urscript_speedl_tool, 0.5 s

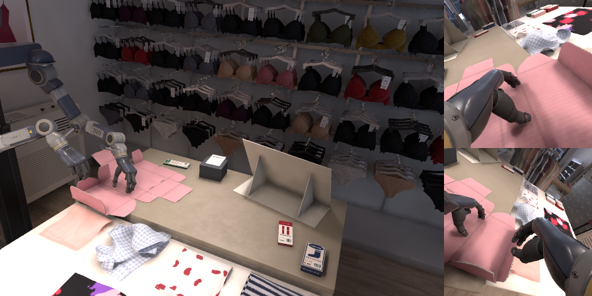R -535 688 1147, 13 99 9, 86 -7 -51, 8, tips 15 35 124, 24 58 125, 6 58 126, -10 40 66, -21 39 59. L -410 801 1247, -15 93 -35, -86 4 50, 74, tips 16 -1 125, 24 -90 126, 7 -91 125, -10 -40 62, -21 -39 56. Base. Camera 820, 3 41 91, 100 -7 0

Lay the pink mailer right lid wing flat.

speedl(in_tool([-0.001, -0.024, -0.002, 0.01, 0.01, -0.09]), a=5) # right
rq_move(234) # right
set_thumb([0.000, 0.000, 0.000]) # right
set_index([0.000, 0.000, 0.000]) # right
set_middle([0.000, 0.000, 0.000]) # right
set_ring([0.000, 0.000, 0.000]) # right
set_little([0.000, 0.000, 0.000]) # right
speedl(in_tool([-0.002, 0.037, -0.002, 0.03, -0.01, -0.07]), a=5) # left
rq_move(51) # left
set_thumb([0.000, 0.015, -0.003]) # left
set_index([0.000, -0.008, 0.000]) # left
set_middle([-0.001, -0.008, 0.000]) # left
set_ring([0.000, -0.001, 0.007]) # left
set_little([-0.002, -0.002, 0.003]) # left
set_base([0.000, 0.000, 0.000])
